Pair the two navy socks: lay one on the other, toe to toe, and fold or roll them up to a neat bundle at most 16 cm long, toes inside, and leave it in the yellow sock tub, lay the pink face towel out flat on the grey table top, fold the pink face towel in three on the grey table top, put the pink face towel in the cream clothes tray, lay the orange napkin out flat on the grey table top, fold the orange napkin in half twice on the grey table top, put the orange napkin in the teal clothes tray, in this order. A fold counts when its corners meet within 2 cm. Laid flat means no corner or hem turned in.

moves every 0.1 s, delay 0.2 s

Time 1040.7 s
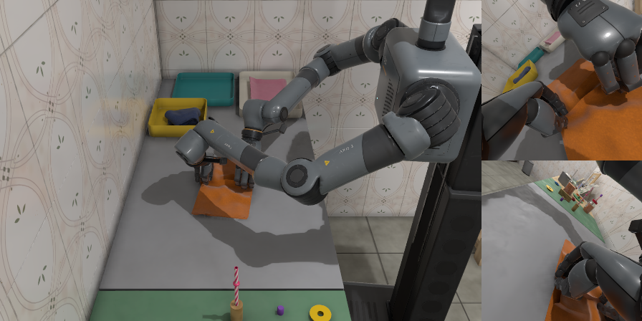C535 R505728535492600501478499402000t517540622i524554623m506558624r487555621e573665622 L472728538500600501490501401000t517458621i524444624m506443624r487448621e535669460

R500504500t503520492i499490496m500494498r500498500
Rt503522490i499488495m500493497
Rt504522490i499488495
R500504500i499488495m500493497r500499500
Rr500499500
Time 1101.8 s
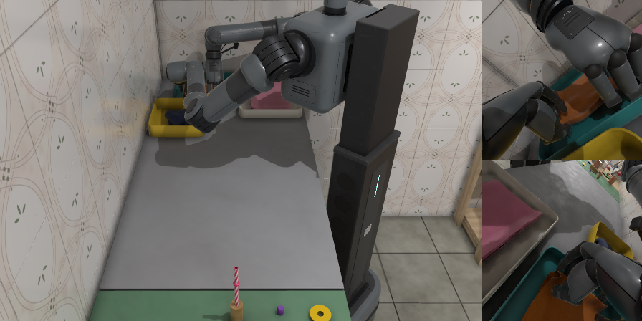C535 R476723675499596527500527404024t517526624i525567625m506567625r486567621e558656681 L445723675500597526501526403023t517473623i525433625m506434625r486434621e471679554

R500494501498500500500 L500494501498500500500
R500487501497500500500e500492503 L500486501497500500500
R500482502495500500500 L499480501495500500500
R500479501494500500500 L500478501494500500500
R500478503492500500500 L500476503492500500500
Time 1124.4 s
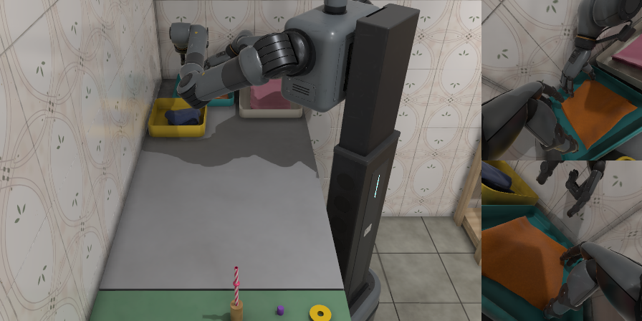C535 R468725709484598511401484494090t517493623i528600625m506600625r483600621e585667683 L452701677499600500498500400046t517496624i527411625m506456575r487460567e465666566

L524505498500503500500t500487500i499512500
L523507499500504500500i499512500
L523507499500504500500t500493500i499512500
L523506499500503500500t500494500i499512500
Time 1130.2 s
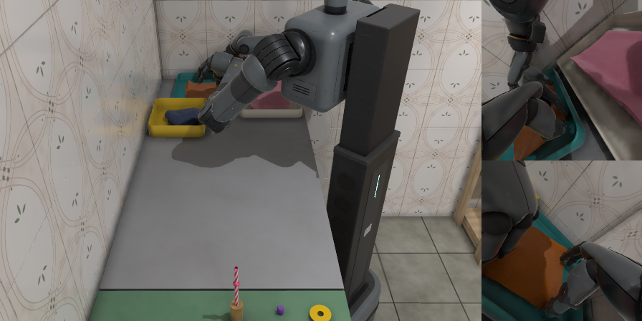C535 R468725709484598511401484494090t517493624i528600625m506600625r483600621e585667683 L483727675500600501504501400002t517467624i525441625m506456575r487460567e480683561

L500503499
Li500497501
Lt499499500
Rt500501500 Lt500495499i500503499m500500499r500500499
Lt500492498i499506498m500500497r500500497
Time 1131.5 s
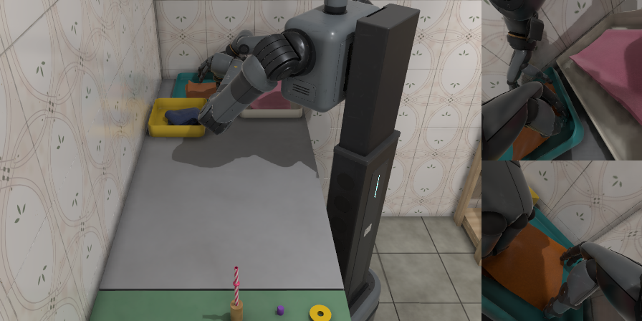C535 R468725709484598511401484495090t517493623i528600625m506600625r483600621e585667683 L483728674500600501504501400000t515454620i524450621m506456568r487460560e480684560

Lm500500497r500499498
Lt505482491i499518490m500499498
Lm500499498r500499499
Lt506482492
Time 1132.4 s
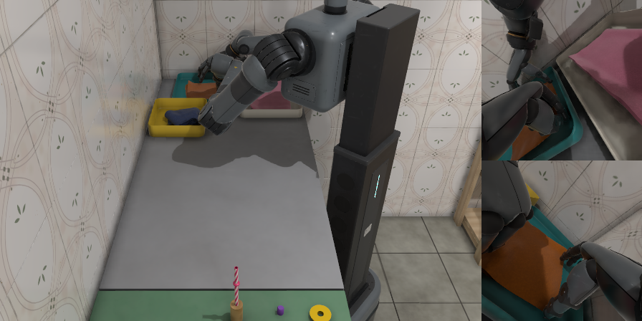C535 R468725709484598511401484495090t517493623i528600625m506600625r483600621e585667683 L483728673500600500504500400000t513449618i523455620m506455563r486457556e480684560

Rt500501501 L500498500t504508505i500492505
R500500500500500500500 L500501500t504507505m500501510
Lt504504503i500497503
Lt504502502i500498502
Lt504502502i500500501
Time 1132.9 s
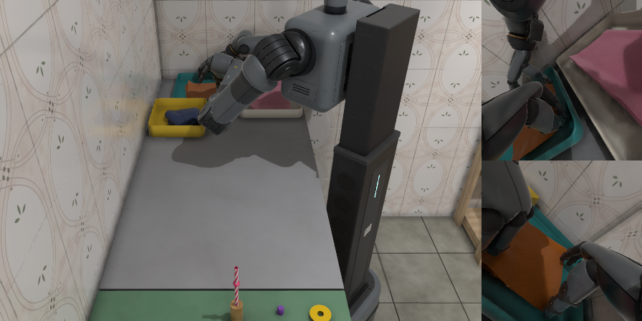C535 R468725709484598511401485495090t517494624i528600625m506600625r483600621e585667683 L483727673500600501504501400000t513452621i524452623m506456575r487459567e480684560

Li500500501
L499503500t504510502i501492502
L499502500t504519501i502483501
L499501499t504522501i501484502
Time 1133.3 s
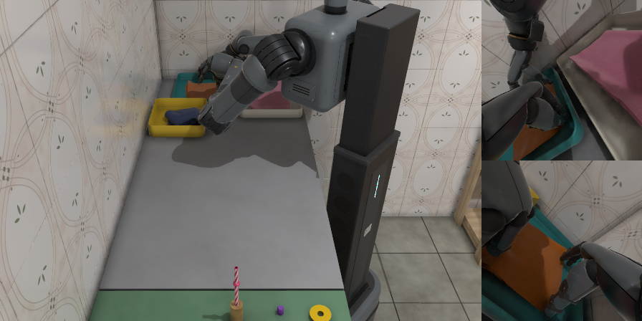C535 R468725709484598511401484495089t517494624i528600625m506600625r483600621e585667683 L483727673500600501504501400000t513452622i524452624m506456575r487459567e480684560

L500500499t506522500i502484501
Lt505515500i501491500
L500501500t501500500
Rt500500499 Lt498496501i500496500
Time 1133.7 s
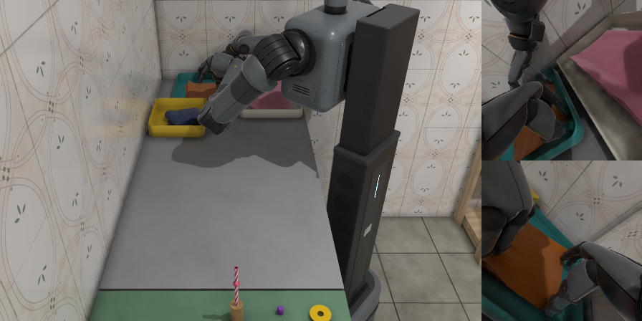C535 R468725709484598511401484495090t517494624i528600625m506600625r483600621e585667683 L483727673500600501504501400010t518474623i525438625m506456575r487459567e480684560

Lt498489499i499509498m500500499r500500499
Rt500500499 Lt500481495i498520493m500500497r500500497
Rt500500499 Lt503473490i498528488
Rt500499498 L500496501t502480492i498519491m500500497r500500497
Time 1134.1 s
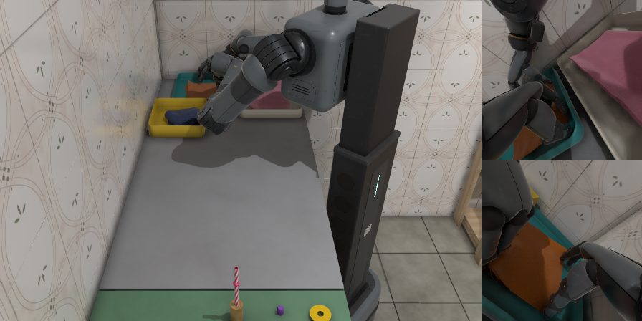C535 R468725709484598511401484495090t517494623i528600625m506600625r483600621e585667683 L483727673500600500504500400005t517469623i525440624m506456575r487459567e480684560

Rt499495498 L500489502t501492497i499507497m500500497r500500497
Rt500496500 L500483503t502498500i500501500m500500497r500500497
Rt500499502 L500481502499500500500t501509504i501488505m500500504r500500504
Rt500502501 L498481501
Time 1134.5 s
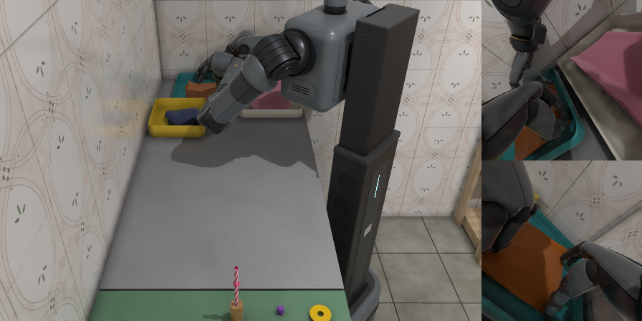C535 R468725709484598511401484495092t516491621i528600625m506600625r483600621e585667683 L483724674500600500504500400000t516459620i524451620m506456571r487459563e479683560

Rt500503501 L494482500r500500504
Rt500503501 L490483500
L487485500
Rt501502500 L490490500
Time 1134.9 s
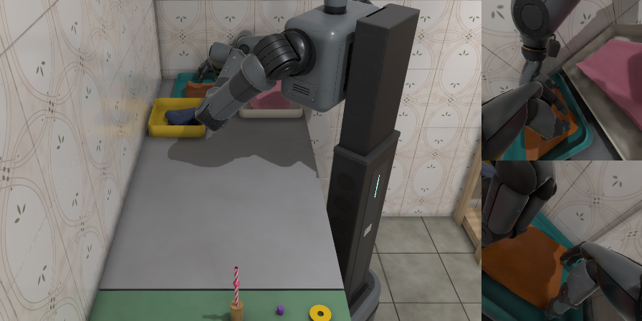C535 R468725709484598511401484495091t516492623i528600625m506600625r483600621e585667683 L482716674500600500504500400003t517468624i525440625m506456575r487459567e476681562

Rt501502500 L495495500
L499499500
hold
hold
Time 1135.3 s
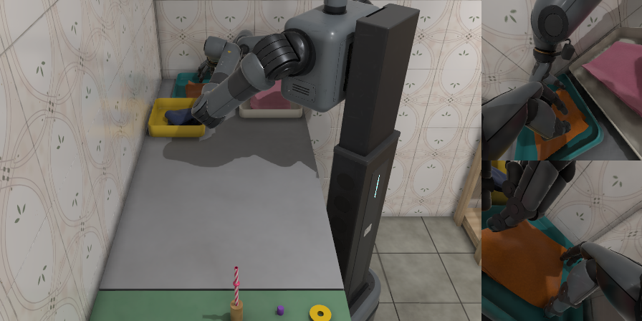C535 R468725709484598511401484495089t517495624i528600625m506600625r483600621e585667683 L478713674500600500504500400004t517468624i525439625m506456575r487459567e475679562

R500499500
R500495500t500499500
R500490500
R499485499500500499500
R499483499500500498500
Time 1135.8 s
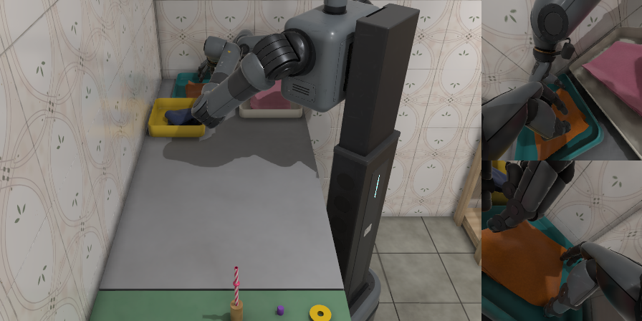C535 R468724709484598511401484495089t517494624i528600625m506600625r483600621e585667683 L478713674500600500504500400004t517468624i525439625m506456575r487459567e475679562

R496484498500500497500
R493485497500500496500
R491487495500500496500
R492488496500500496500
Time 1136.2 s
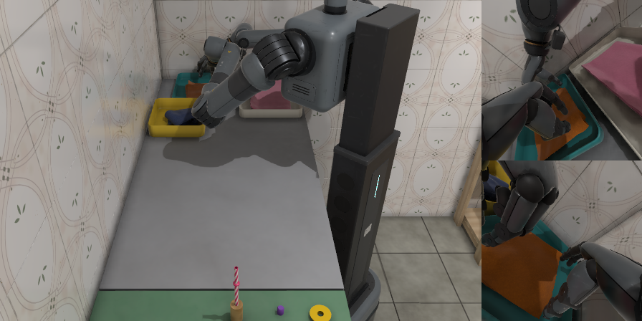C535 R467717708487599511401488495090t517494624i528600625m506600625r483600621e583664685 L478713674500600500504500400004t517468624i525439625m506456575r487459567e475679562

R496493497
R499497499
hold
hold
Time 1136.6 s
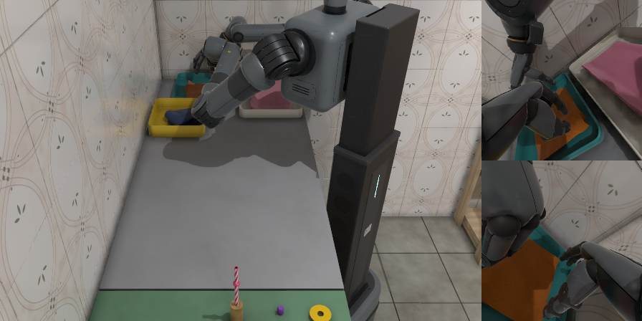C535 R465713707492599511400492495090t517494624i528600625m506600625r483600621e580662685 L478713674500600500504500400004t517468624i525439625m506456575r487459567e475679562

R494504503500498501500t500506500i500495500m500495500r500496500
R488507506500496502500t500511500i499490500m500490500r501490500
R486508508500495502500t500504501i500499500m500499500r500495500
R487509509500495502500t500513501i500494501m500497500r500495500
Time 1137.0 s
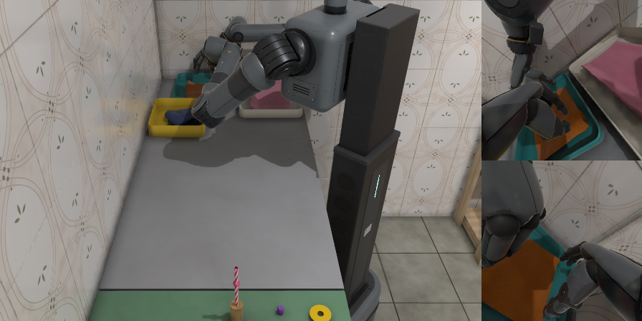C535 R463714708490599510401491493084t517497624i528597625m506598625r483598621e577662685 L478713674500600500504500400004t517468624i525439625m506456575r487459567e475679562

R487509508500495503500t500502500i500498500m500497500
R489508506500495503500t500499499i500498500m500496500r500496500
R493504504t500497499i500500499m500496500
Ri500498499
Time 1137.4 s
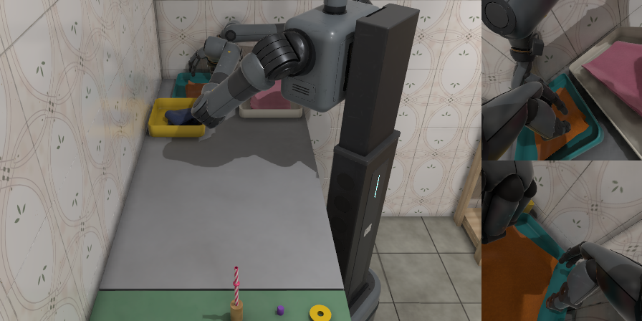C535 R457719712486599509402487484070t517505624i528591625m506592625r483591621e570662683 L478713674500600500504500400004t517468624i525439625m506456575r487459567e475679562

R500499500500500500500
Rt500508500i500497500m500497499
Rt500501500i500499500m500499500
R500502500
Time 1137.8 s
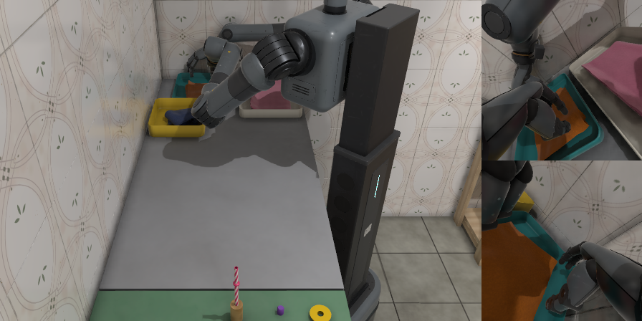C535 R456719712485599509402487483069t517504624i527589625m506589625r484589621e569661682 L478713674500600500504500400004t517468624i525439625m506456575r487459567e475679562

R500505499i500501500m500501500
R501507498500499500500
R501508498
R501508498500499499500
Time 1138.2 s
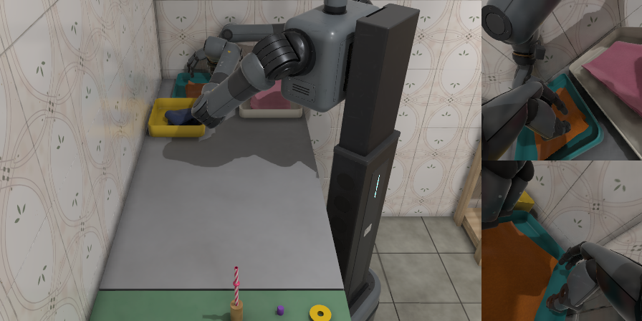C535 R456720712485599509402487483067t517505624i527588625m506589625r484589621e569662682 L478713674500600500504500400004t517468624i525439625m506456575r487459567e475679562

R501508498
R501507499
R501507499501499500500
hold
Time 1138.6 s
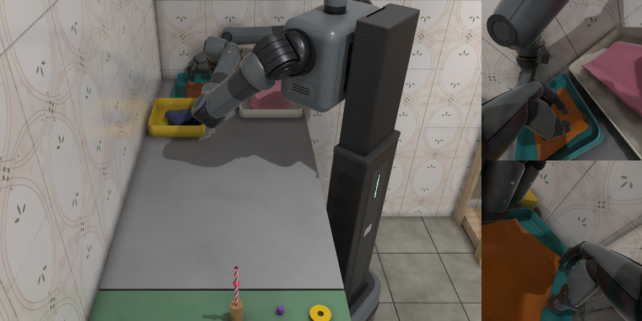C535 R456724711486599508402488482067t517505624i527589625m506589624r484589621e568663681 L478713674500600500504500400004t517468624i525439625m506456575r487459567e475679562

R500501500500500500500
hold
hold
R500500499
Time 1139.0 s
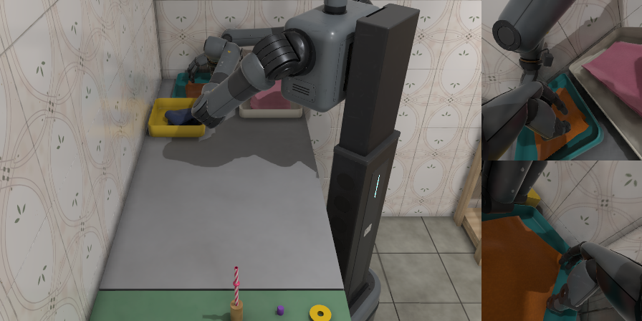C535 R457725711486599509403488481067t517505624i527589625m506589624r484589621e568663681 L478713674500600500504500400004t517468624i525439625m506456575r487459567e475679562

hold
R500501500
R500502500
hold
Rt500499500
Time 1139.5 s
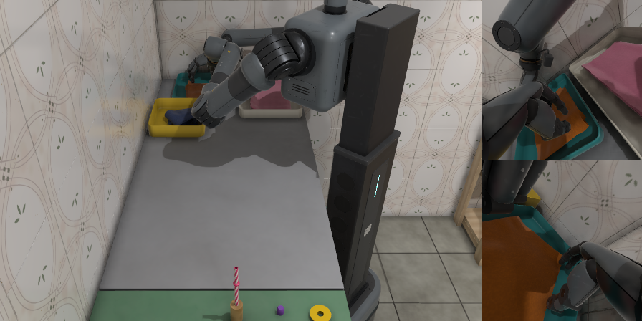C535 R457725711486599509403488481067t517505624i527589625m506589624r484589621e567663681 L478713674500600500504500400004t517468624i525439625m506456575r487459567e475679562

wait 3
Rt500499499
R500501500
hold
R500501500
hold
hold
Ri500503500
Ri501512498
Ri501513498
